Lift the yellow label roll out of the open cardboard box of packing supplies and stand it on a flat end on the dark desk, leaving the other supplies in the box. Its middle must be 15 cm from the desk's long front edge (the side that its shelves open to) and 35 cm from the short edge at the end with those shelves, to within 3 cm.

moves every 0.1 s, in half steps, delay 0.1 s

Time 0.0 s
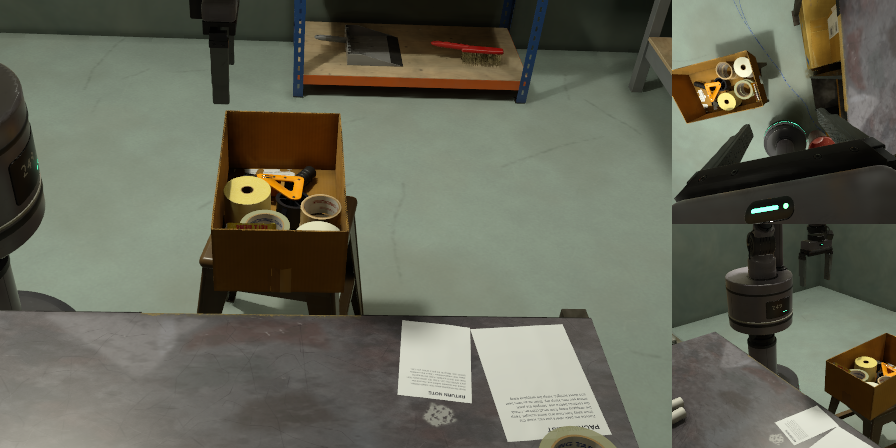C539 R467674540500600500503500400110e389591555

hold
R501500502
R501502506
R502506511
R501508518
R501512525499502498500
R500516535501502497500
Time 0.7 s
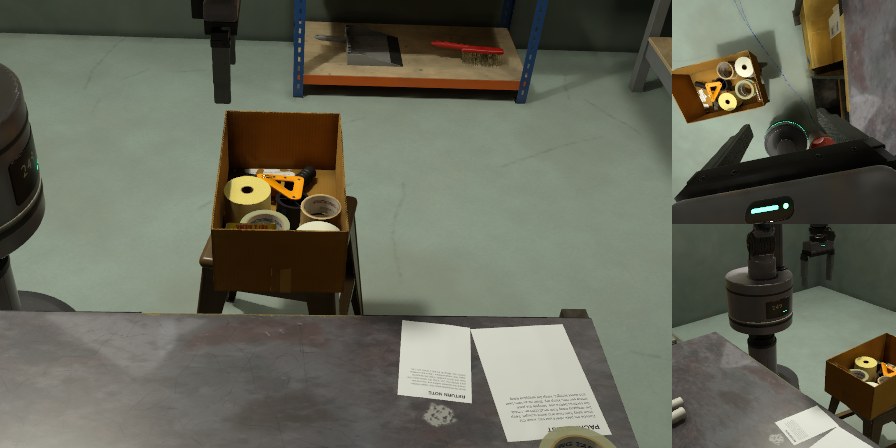C539 R467675543500600500503500400110e390591556

R499520542501502497500
R499524547
R500530556501502497500
R503532561501502497500
R503536565501502497500
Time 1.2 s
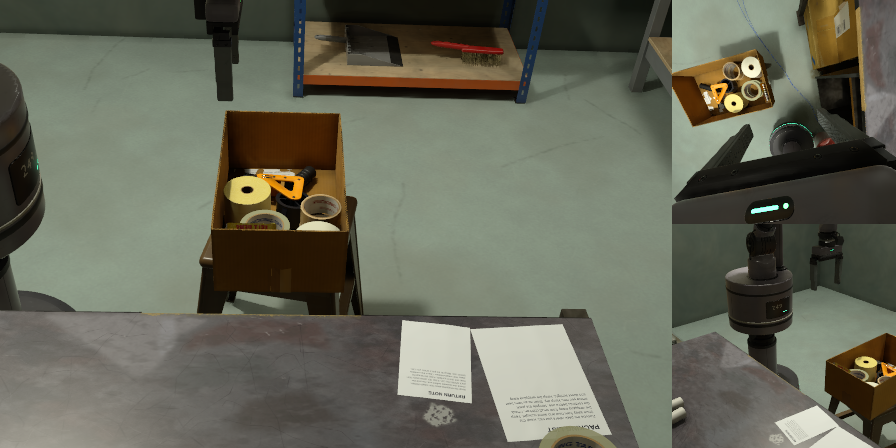C539 R467682555502600500501500400110e389591560

R504540570501504497500
R502544571501504495500
R503550572
R502554575502504496500
R503556577501504495500
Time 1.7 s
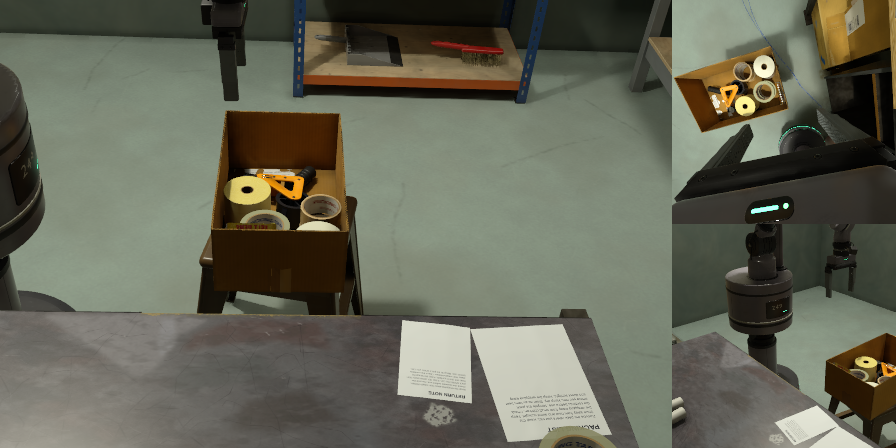C539 R468695577505600499498500400110e393594570

R502558575501502495500
R504560574501504495500
R504566574501504495500
R503570572501502495500
R500572567501504495500
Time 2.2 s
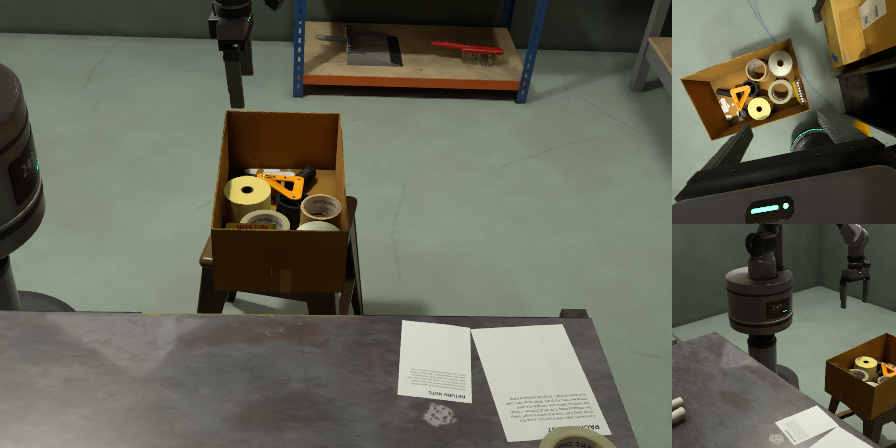C539 R469713598509600499494499400110e400602582

R499574561501504495500
R500576556501502495500
R501578550501502495500
R503578545501504495500
R503576537
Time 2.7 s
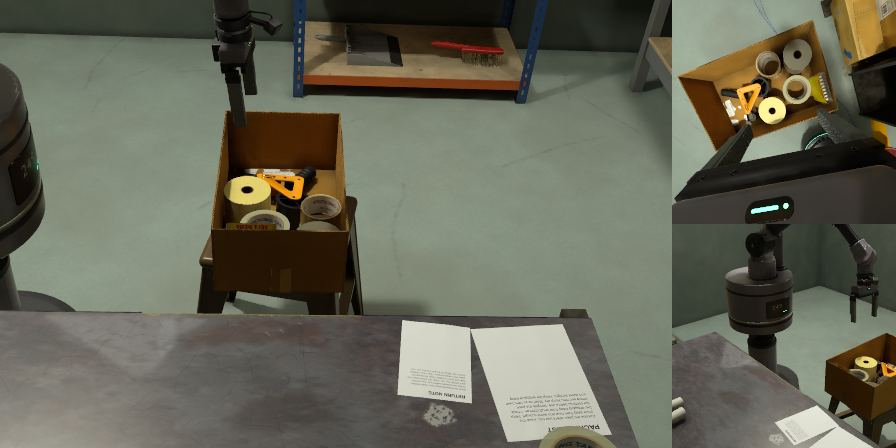C539 R469734613513599498490499400110e407614593

R503572533502502496500
R503568529501502495500
R500564523501502495500
R501562518
R503556512501502497500
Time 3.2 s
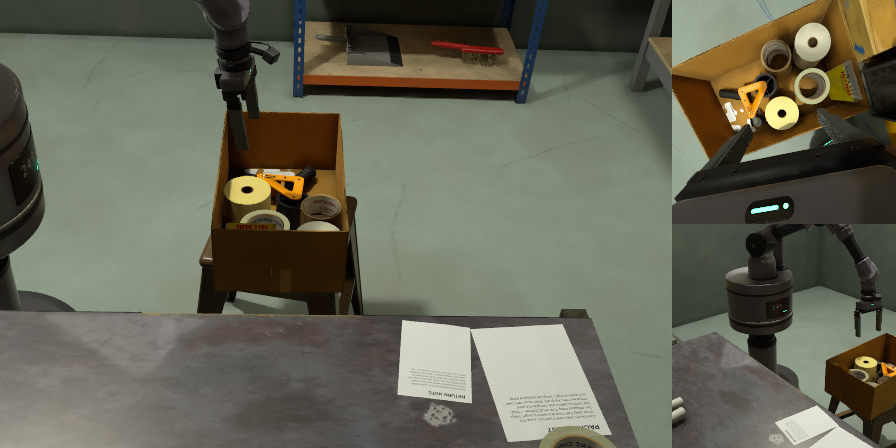C539 R469752621515599498488500401110e411625599

R503548510501502497500
R501538509501502497500
R501530506
R501520502501500497500
R503512501
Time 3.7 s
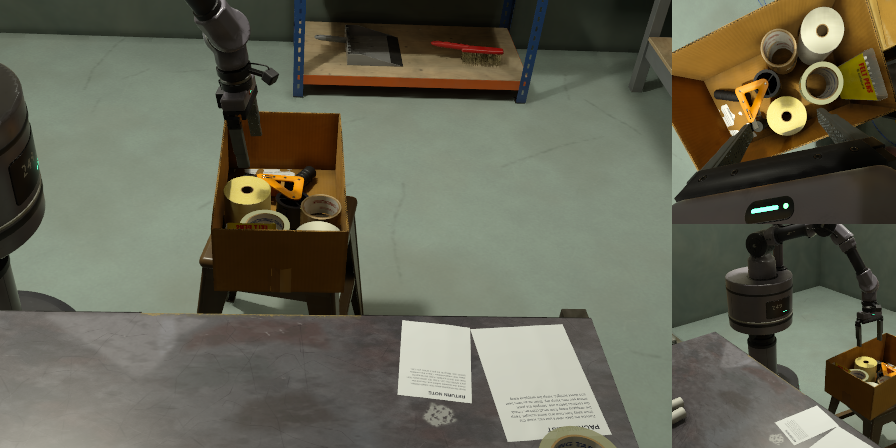C539 R469764624517599498486500401110e413635602

R503506501
hold
hold
hold
R502504499
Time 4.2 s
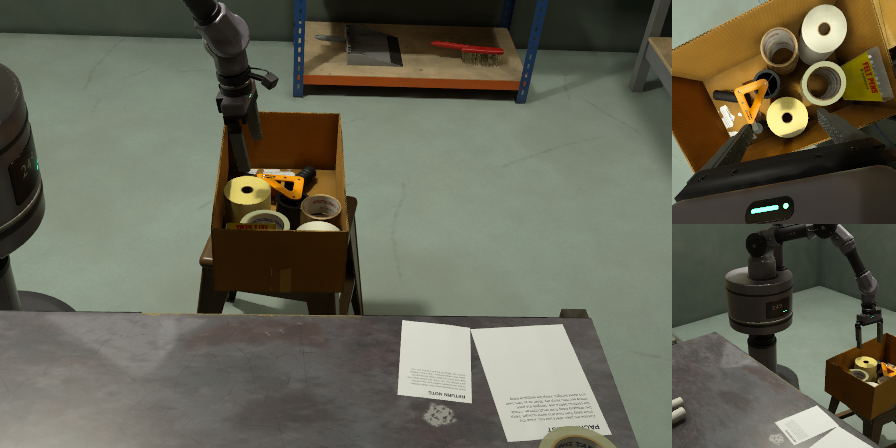C539 R470766624518598498486500401110e414637602

R502510499
R500518500
R498526501
R500534500
R502542499
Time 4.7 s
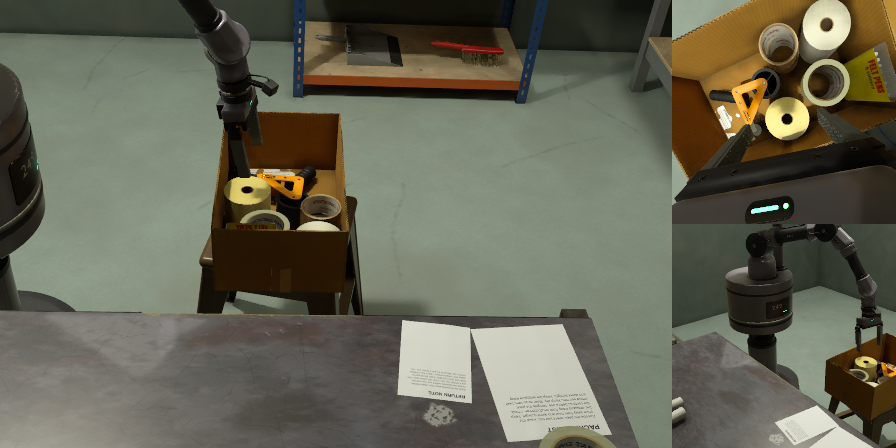C539 R470771624517598498486500401110e414640603

R499544498
R497542499
R497540499
R498538501
R500534500
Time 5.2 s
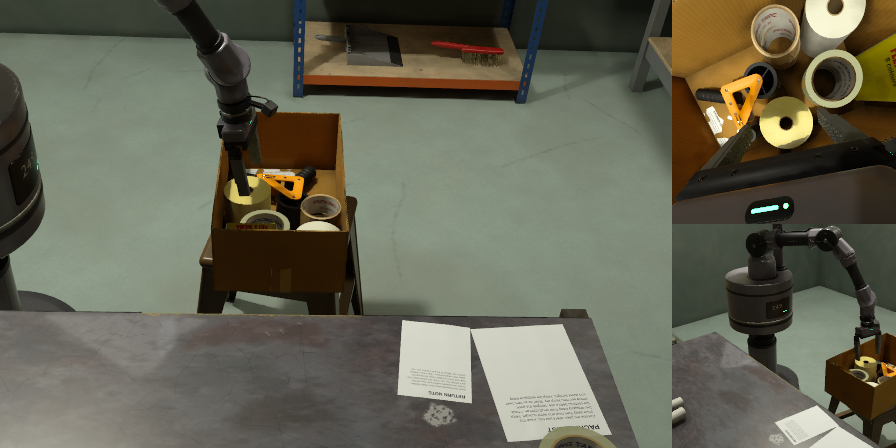C539 R469784624517599498486500401110e416652604

R500530500
R499522498
R500512500
hold
hold
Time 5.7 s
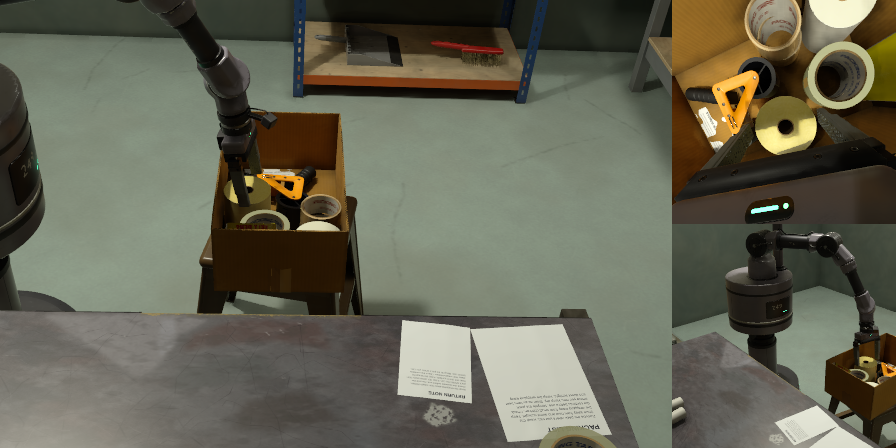C539 R469789624517598498486500401110e417657604

hold
R499502498
R498506497
R499506498
R500504500
R501504502
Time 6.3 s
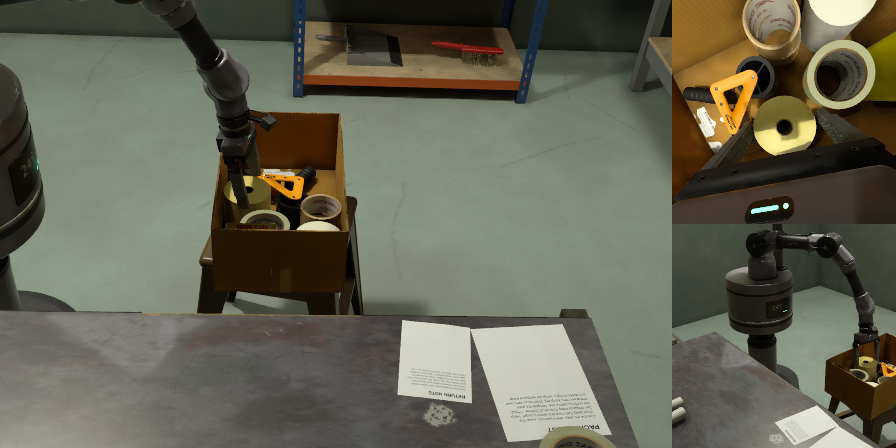C539 R469790624517598498486500401110e417657604

R500506500
R498508501
R498510501
R500510500
R502510499
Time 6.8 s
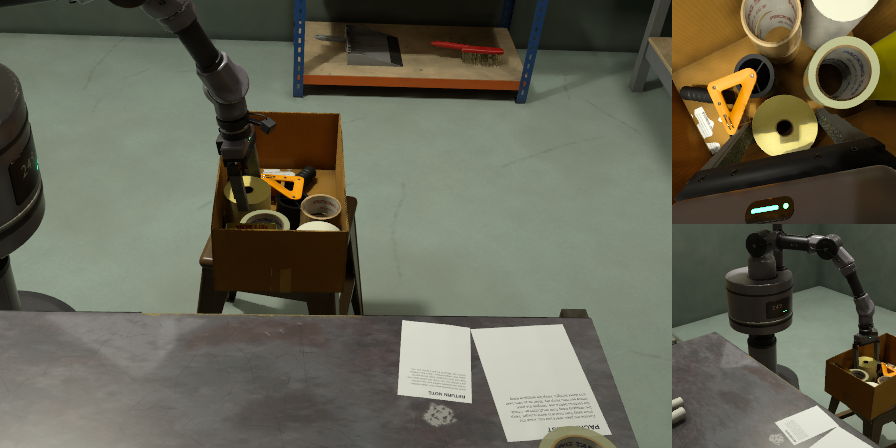C539 R469792624517598498486500401110e417660604

R502510499
R500512500
R500514500
R502514499
R502514499
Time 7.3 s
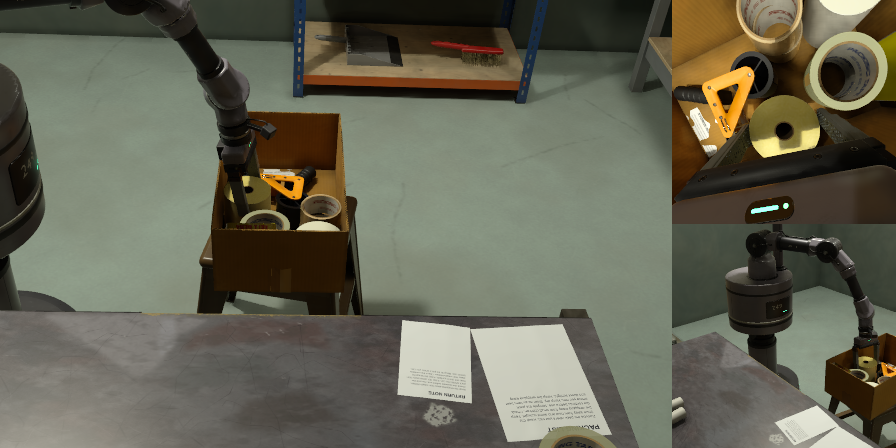C539 R469796624517598498486500401110e417663604

R500514500
R498512501
R498510501
R500508500
R502506499
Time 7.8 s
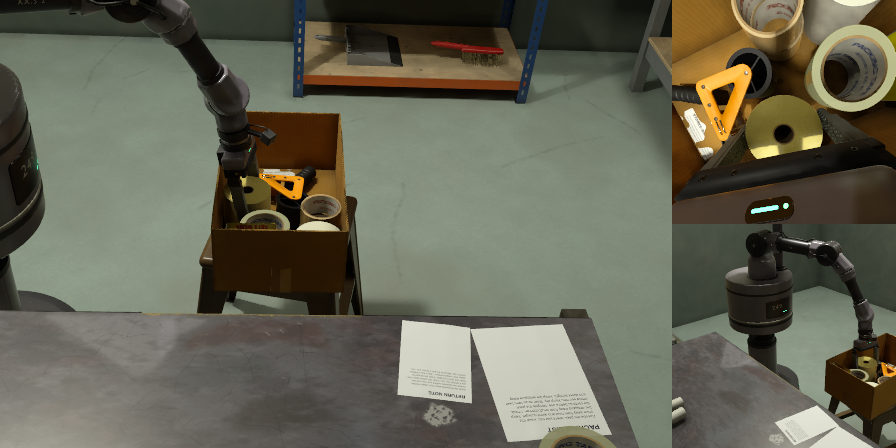C539 R469799624517598498486500401110e417666604

R499504498
hold
R500500500
hold
R500500500500500500460
R500500500500500500460
R500500500500500500460
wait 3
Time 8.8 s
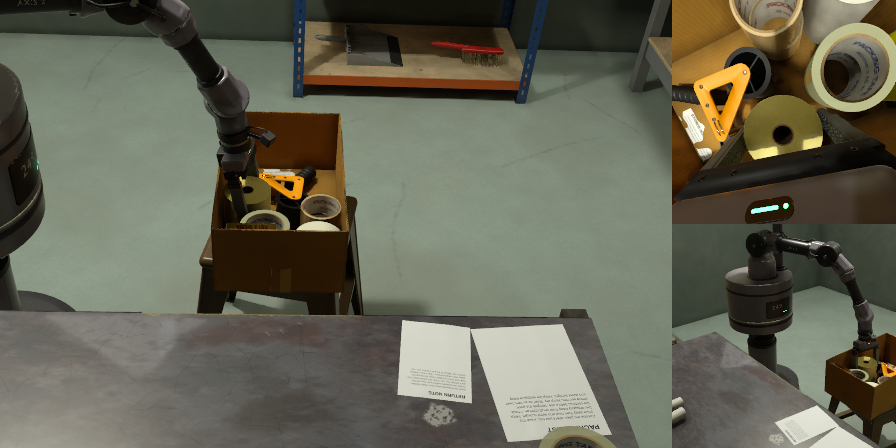C539 R469799623517598498486500401110e417667604

R500500500500500500460
R500500500500500500490
R501500502500500500490
R501500502500500500490
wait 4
R500498500
R499494498
R502484499
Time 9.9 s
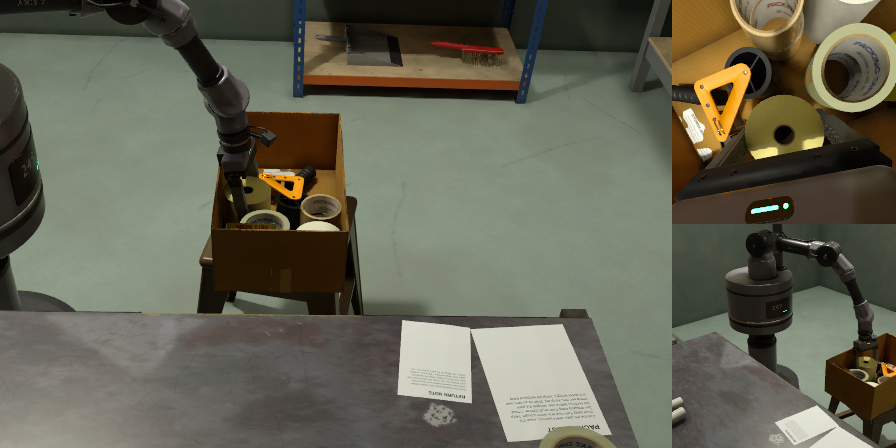C539 R469799624517598498486500401103e417667604

R503474501
R501466502
R501454502
R501448502
R501448502
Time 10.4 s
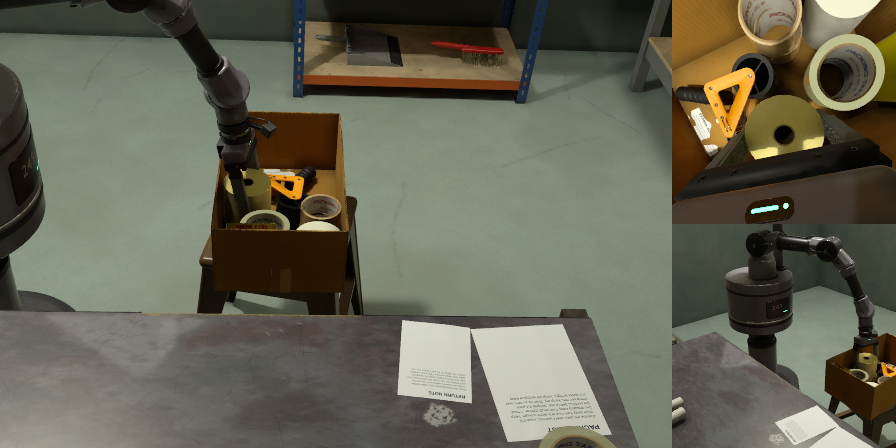C539 R469791624518598498486500401103e417657604

R503444501
R504440502
R504438502
R504438502
R503438501
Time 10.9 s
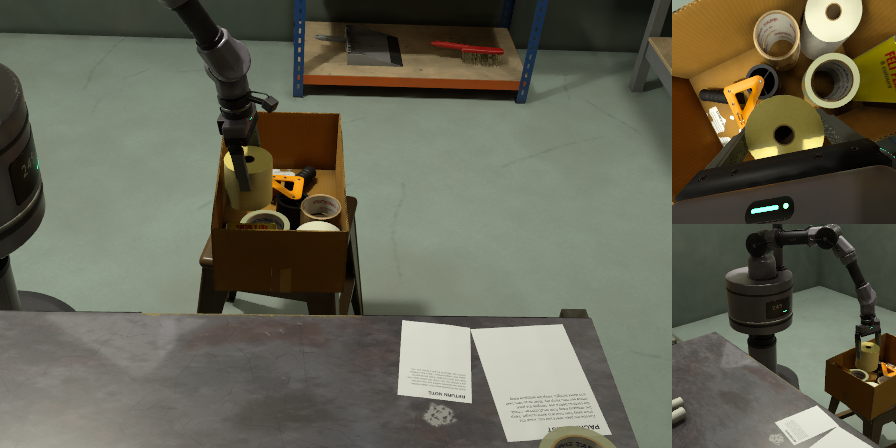C539 R470777624518598498486500401103e416646603

R503440501
R500442500
R497442499
R496446500
R498452501
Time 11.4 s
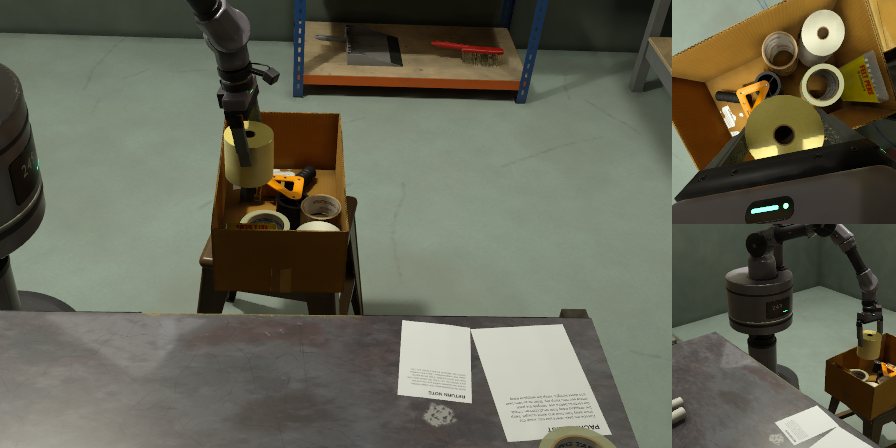C539 R470760624518598498486500401103e412631601

R501458502
R502460499
R502466499
R501472497
R502480499
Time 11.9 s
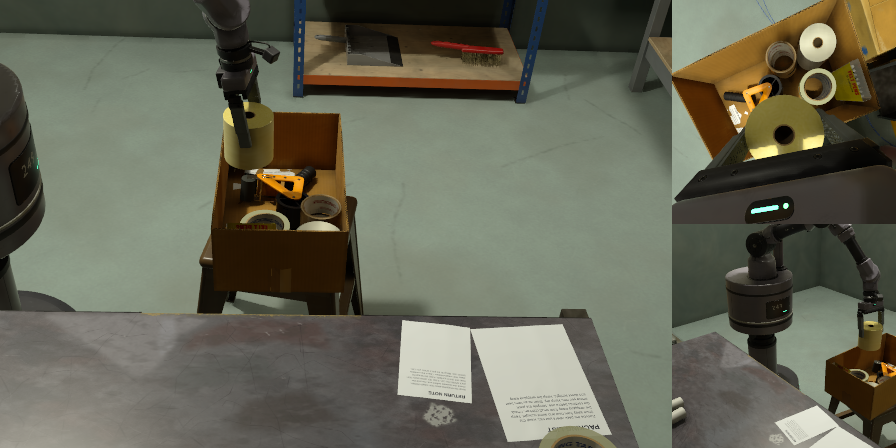C539 R470750624517598498486500401103e410625600

R502486499
hold
hold
hold
R500492500
R500488500
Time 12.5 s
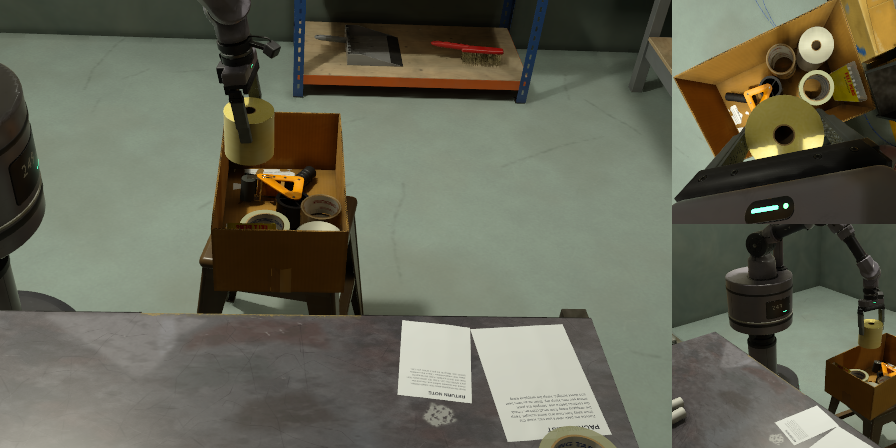C539 R471748624517598498486500401103e409624600

R499484498500502500500
R500478496
R500470493500502500500
R499466491500504500500
R498462489
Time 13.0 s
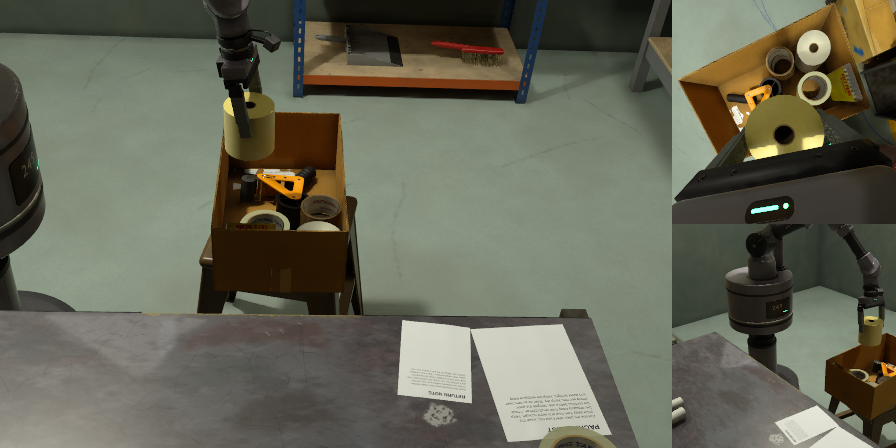C539 R471743623517598497484500401103e408620598

R501458486500504500500
R502454476
R500454468500504500500
R501452458500506500500
R503452450500506500500
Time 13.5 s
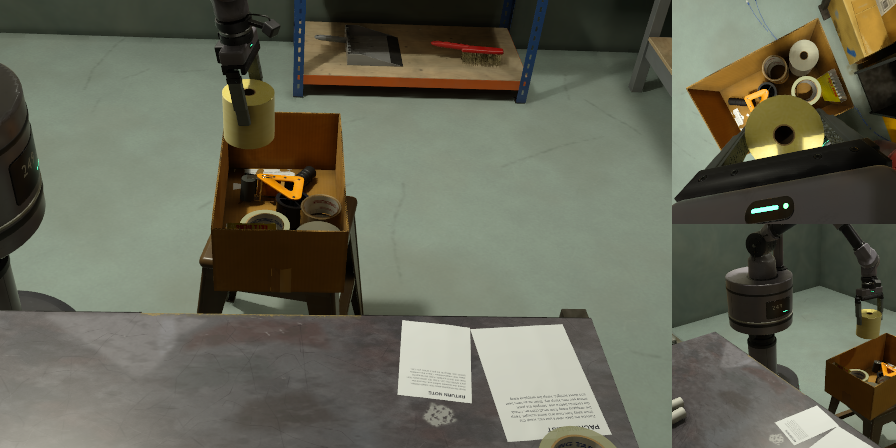C539 R471732616518598497481501402103e404611592

R502456441500506500500
R501458434498508501500
R502456427498508501500
R503456422500508500500
R504458416500508500500
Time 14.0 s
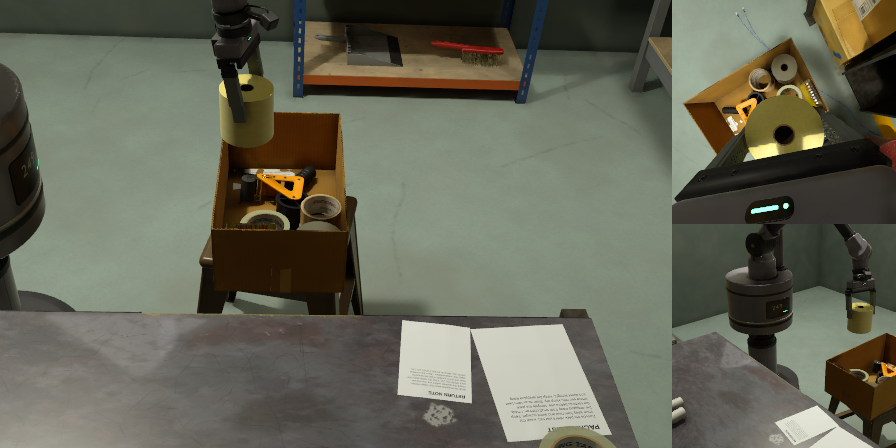C539 R472720598517598496474501403103e400602581

R505458414498508501500
R503462410498510501500
R501466407499510498500
R499470403499508498500
R498472402498508501500
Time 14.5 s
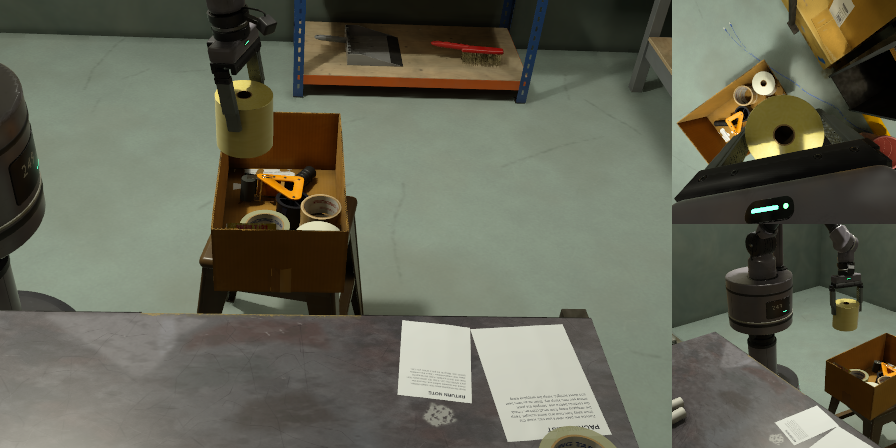C539 R472711573517598495467501406103e396596569

R499474396498510501500
R499476392500510500500
R495480389500510500500
R493484388497510499500
R495486392497510499500
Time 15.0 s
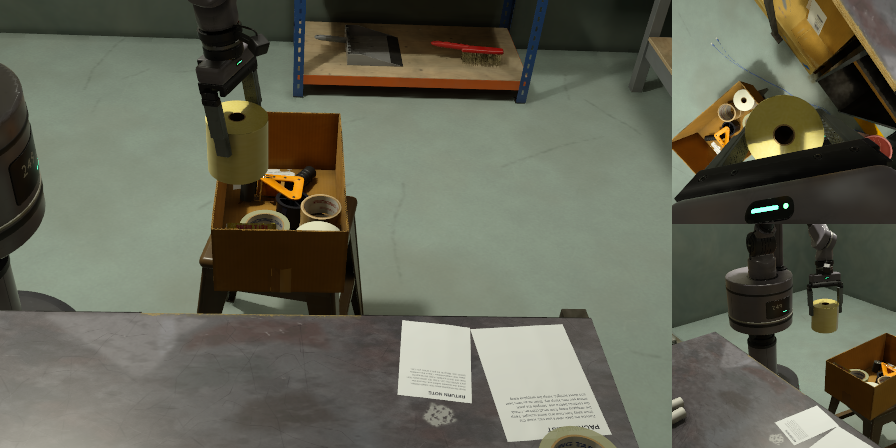C539 R471705544516598494459501409103e394595555

R495486392498512501500
R494490387498510501500
R494492383499510498500
R493492388499510498500
R491492394498510501500
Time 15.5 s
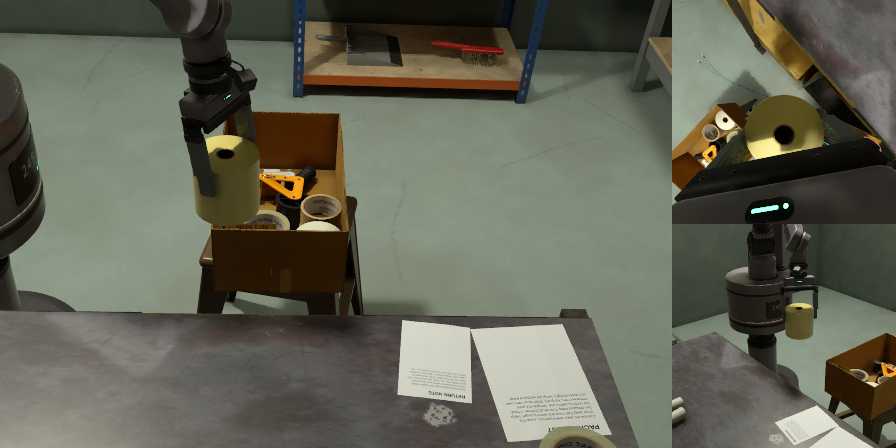C539 R470703513516598492450501413103e394598542

R493492397497510499500
R494496399499508498500
R494498402499508498500
R493500405497508499500
R491502410497508499500
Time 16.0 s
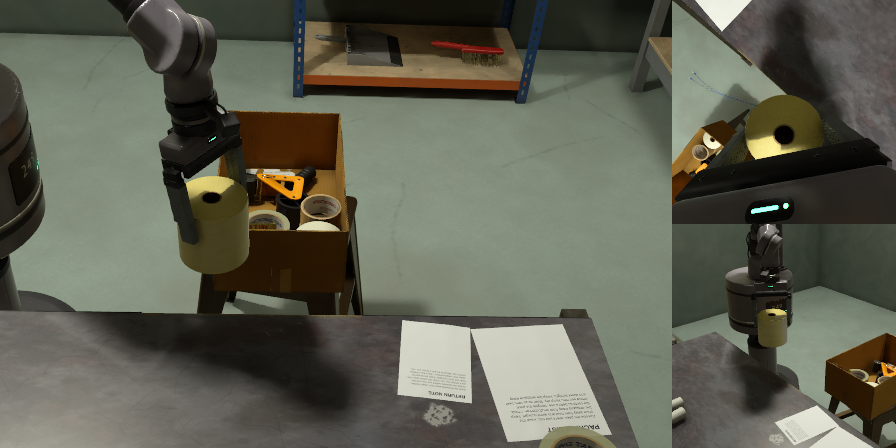C539 R468703488515599491444501417103e395604531

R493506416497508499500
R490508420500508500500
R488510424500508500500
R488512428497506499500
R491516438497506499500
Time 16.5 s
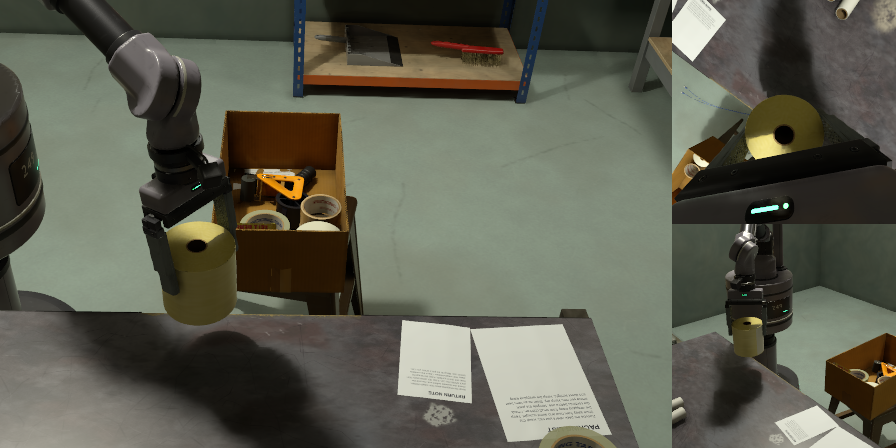C539 R465706464514599490438501422103e397614519

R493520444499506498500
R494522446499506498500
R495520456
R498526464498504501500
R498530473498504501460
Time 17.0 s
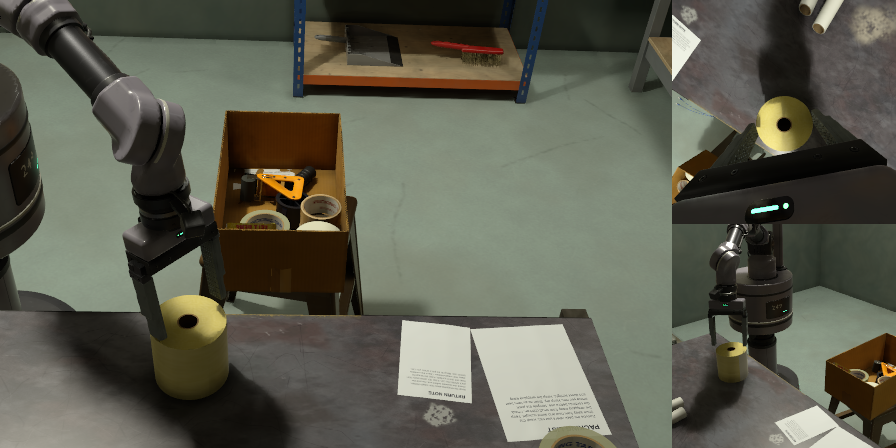C539 R463712448514598489434501425093e398629508

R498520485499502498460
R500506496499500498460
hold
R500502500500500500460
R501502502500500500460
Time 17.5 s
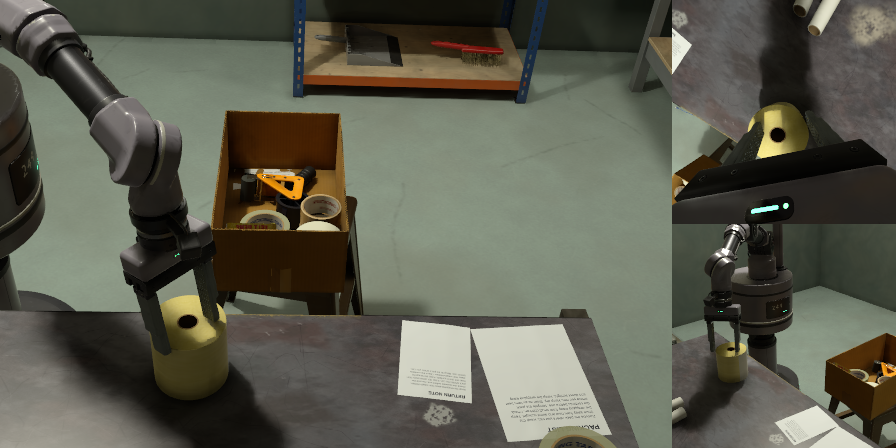C539 R463715445514598489433502426050e398631507

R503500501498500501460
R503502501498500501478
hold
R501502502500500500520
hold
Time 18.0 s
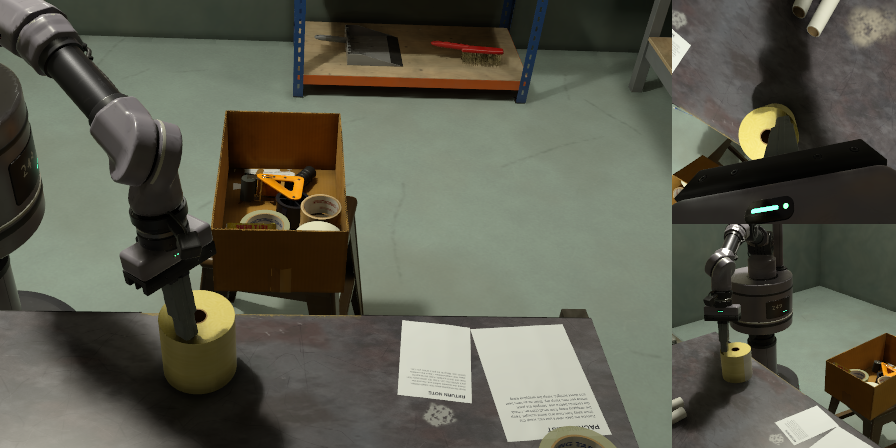C539 R463715445514598488433501426000e398631507

R501500502500500500540
R502498503500500500540
R501496506502502499540
R504494511500502500536
R505494516500500500540
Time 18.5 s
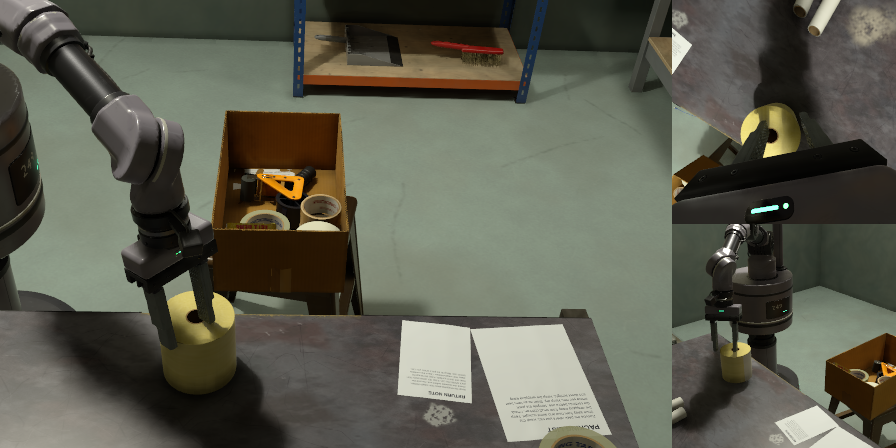C539 R463714446514598489433501426065e398630508

R506498518501500502530
R507498517
R507500517500502500500
R506500515
R505500513
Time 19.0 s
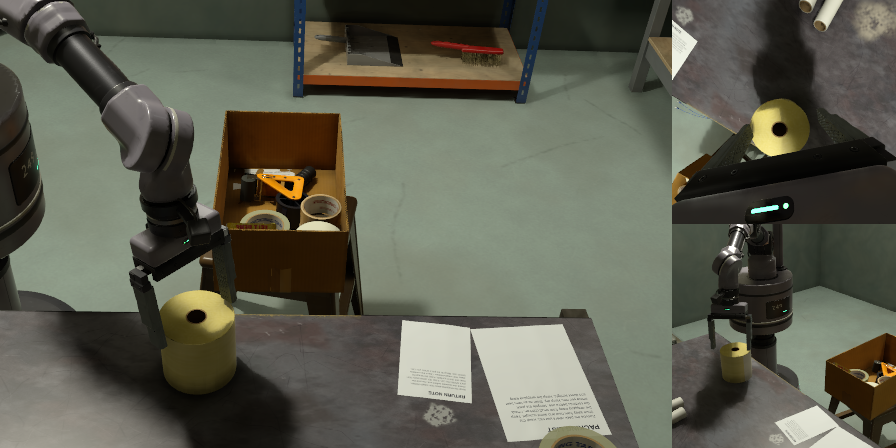C539 R465714451514598488432501427110e399627511

R504502511
R502502508
R503500505
hold
hold
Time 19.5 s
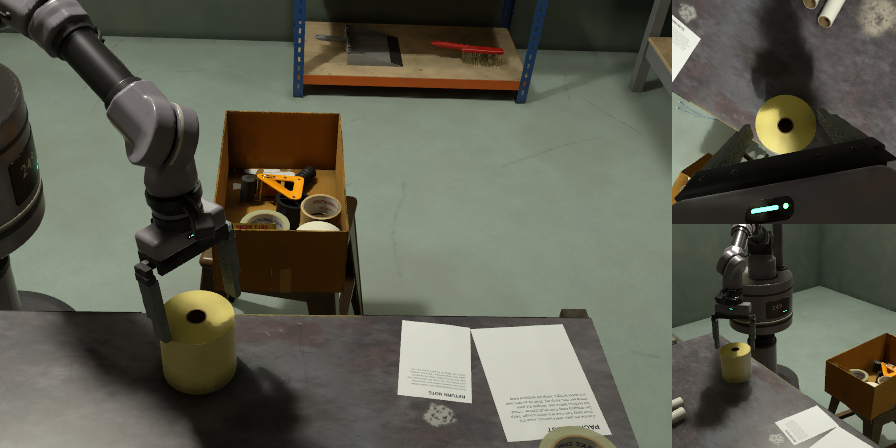C539 R466714453514598488432501427110e399626512

R500502500
R500506500
R500508500
R500508500
R500510500
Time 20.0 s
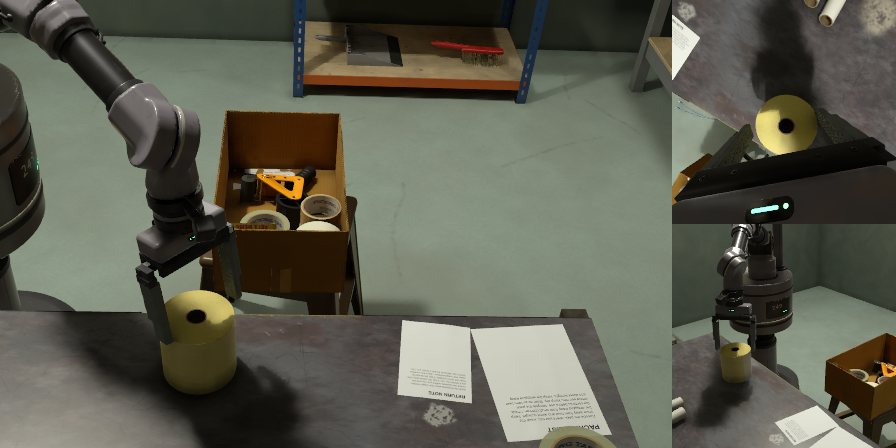C539 R466715453513598489432501427110e400627512

R501512502
R500512500
R500512500
R500516500
R503518501
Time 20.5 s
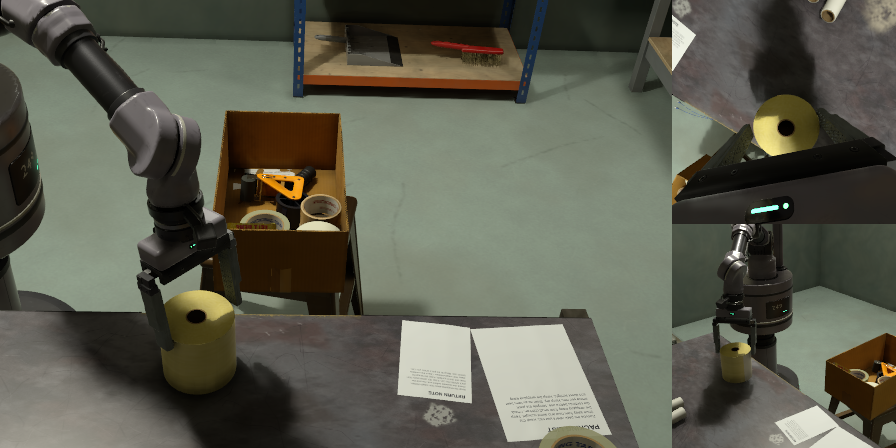C539 R466719453513598489432501427110e400628511

R502520499
R501524497
R502528499500500500500
R502526499
R502526499
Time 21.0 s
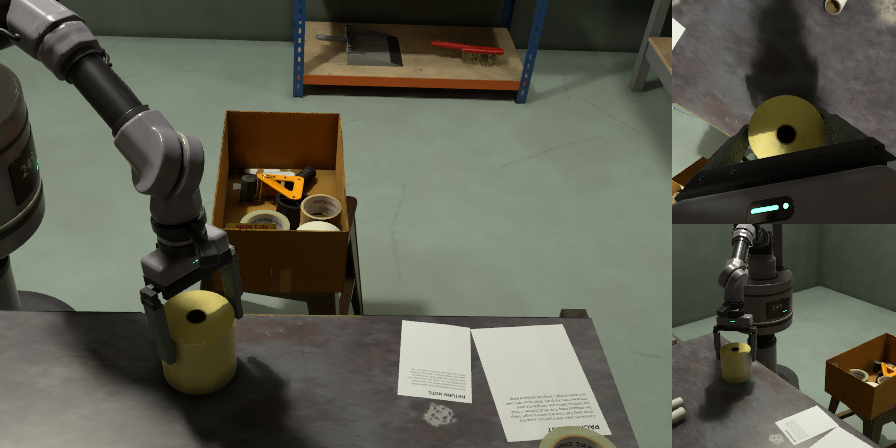C539 R467726453513598489432501427110e401632510

R499526498
R500526500
R500526500
R501522497
R501516497
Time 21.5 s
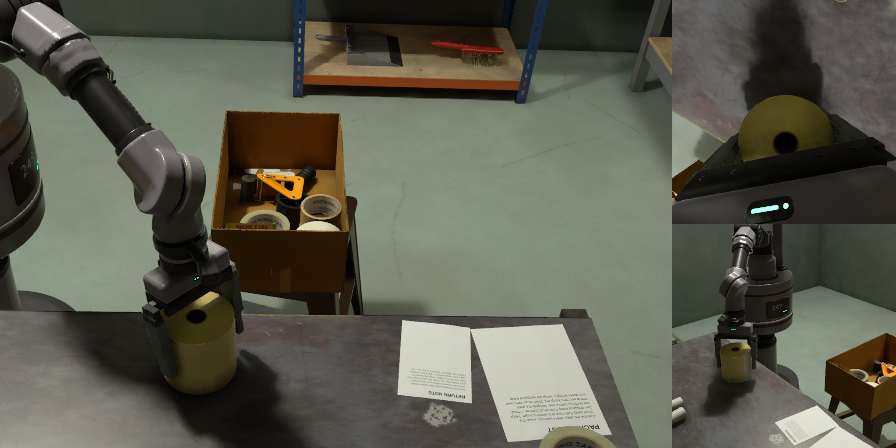C539 R467733453513598489432501427110e402636509

R499510498
R500506500
R502504499
hold
hold
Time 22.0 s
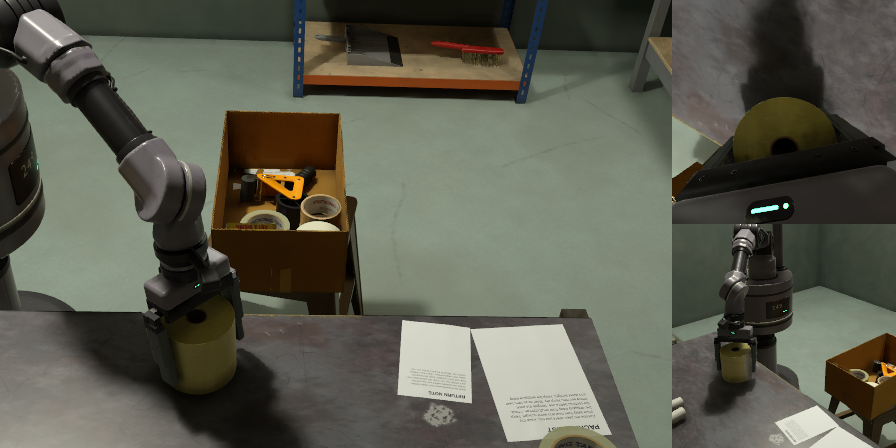C539 R467735452513598488432501427110e403638509

hold
R500500500500500500460
R500500500500500500460
R500500500500500500460
R500500500500500500460
R500500500500500500490
R500500500500500500490
R500500500500500500490
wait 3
